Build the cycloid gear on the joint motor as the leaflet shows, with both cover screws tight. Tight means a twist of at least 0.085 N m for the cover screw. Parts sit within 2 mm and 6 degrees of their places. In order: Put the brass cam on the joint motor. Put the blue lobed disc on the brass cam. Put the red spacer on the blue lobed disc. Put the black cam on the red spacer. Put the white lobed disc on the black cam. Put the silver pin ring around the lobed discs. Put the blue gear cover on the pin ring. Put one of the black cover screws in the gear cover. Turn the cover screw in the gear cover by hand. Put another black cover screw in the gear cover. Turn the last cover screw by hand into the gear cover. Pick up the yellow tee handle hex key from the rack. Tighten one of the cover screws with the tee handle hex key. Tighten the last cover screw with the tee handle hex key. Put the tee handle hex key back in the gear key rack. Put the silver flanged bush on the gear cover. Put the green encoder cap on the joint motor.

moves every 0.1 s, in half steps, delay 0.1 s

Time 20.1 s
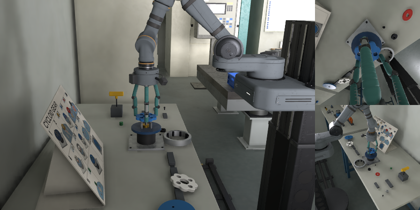C518 R487602539500600500495500600084e516477535

hold
R500504500
R500508500
R501512502
R499516503
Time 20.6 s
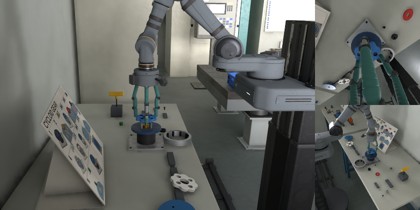C518 R487603539500600500495500600084e516478535

R498518501
R498516501
R498512501
R500508500
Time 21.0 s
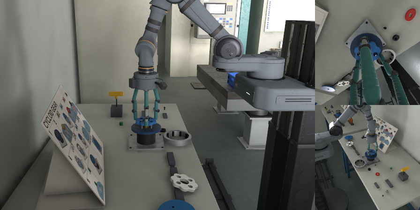C518 R487607540500600500495500600084e513480536

R500506500
R499504498
hold
hold
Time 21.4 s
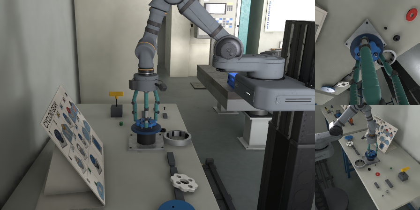C518 R487608539500600500495500600084e512481536

hold
R498500501
hold
R498502501
R498504501
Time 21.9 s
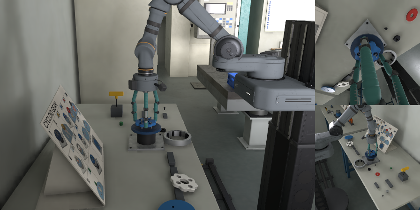C518 R486608539500600500495500600084e512481536

R500506500
R500506500
hold
R500504500
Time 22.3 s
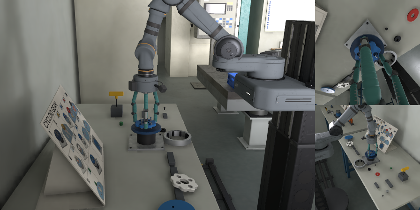C518 R486609539500600500495500600084e511482536

hold
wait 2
R500500500
R500502500
R500506500
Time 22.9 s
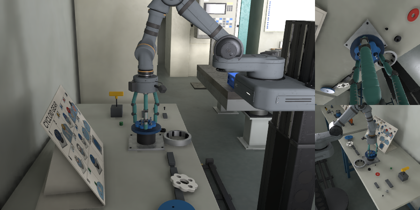C518 R486610539500600500495500600084e511482536

R500506500
R500504500
R500502500
R500502500
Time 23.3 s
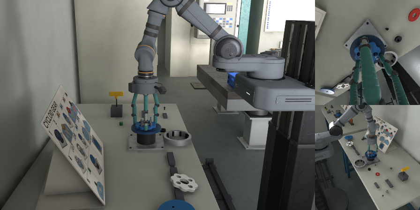C518 R486611539500600500495500600084e510483536

hold
hold
hold
R500500500500500500514
R500500500500500500508
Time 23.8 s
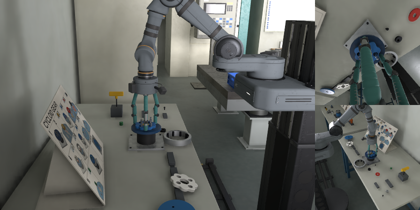C518 R486611539500600500495500600084e510483536

hold
hold
hold
hold
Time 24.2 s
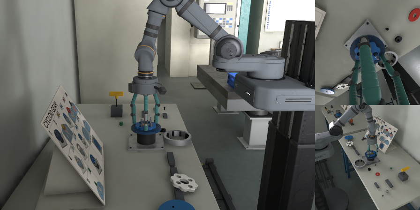C518 R486611539500600500495500600092e510483536

R499484498
R499468498
R500450500
R499440503500498500460
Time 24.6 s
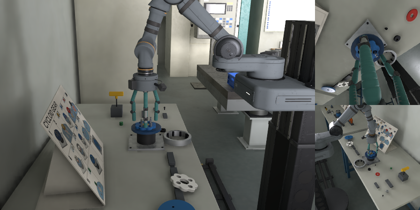C518 R486607539500600500495500600092e512481535

R502444514500492500500
R504456531500484500500
R510470548499476498500e524484525
R511482563499468498500
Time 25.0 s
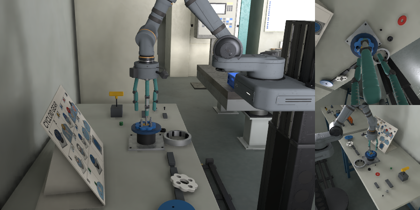C518 R487596544500600500486500599067e520474537

R513496571500468500500
R512508575502470499500
R511516578502472499500
R509518579500472500500
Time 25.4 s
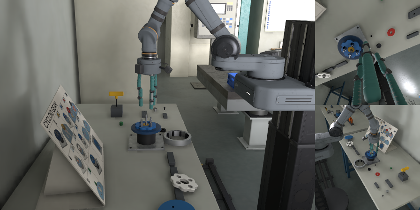C518 R490595559500600500464500593052e522473546

R509518579500472500500
R509516579500472500500
R509516577500472500500
R507518573503474501500
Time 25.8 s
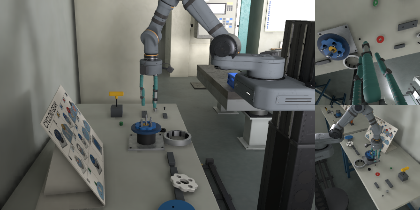C518 R492599576500600499445501583052e522476559

R508530560503478501500
R509540546500482500500
R508550534500484500500
R505558528501488502500
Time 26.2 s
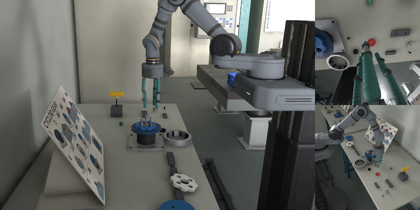C518 R493605587501600499433501574052e520482571

R503560523503488501500
R503558523502490499500
R503550516500494500500
R501542508501496502500
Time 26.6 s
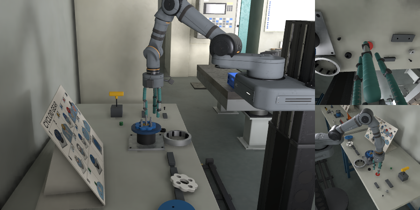C518 R494619593501600500426501568052e516491578

R499536503
R500532500
R500526500
R498520501
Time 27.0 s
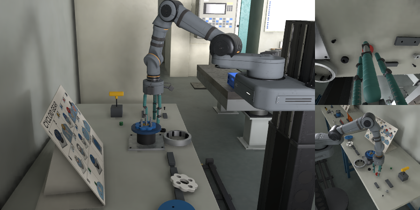C518 R494627593500600500425500567052e513498581

hold
R499504498
hold
R502500499
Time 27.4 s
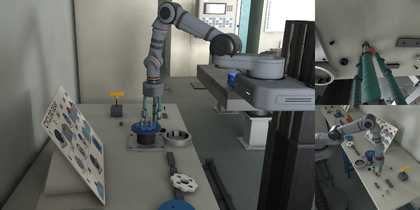C518 R494629593500600500425500567052e512500581

hold
R501502502
R499504503
R499504503
R498504501
